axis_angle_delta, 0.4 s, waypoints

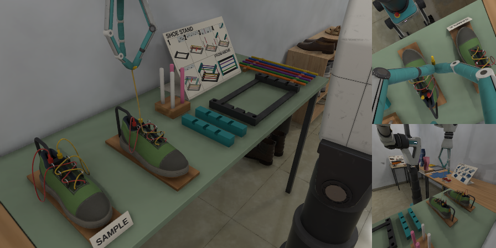R 450 72 1181, -14 8 -99, 87 50 -8, 65, tips 0 -4 199, 5 3 199, -93 53 196. Camera -10 487 1419, 51 -67 -54, -80 -61 1

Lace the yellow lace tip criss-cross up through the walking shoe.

position: -0.5 0.7 1.6; rotation: 0.48 0.75 -0.44 2.4; gripper: 6.4; thumb: 0.0 0.7 -0.2; index: -0.7 -0.9 -0.4; middle: 0.1 0.0 0.0
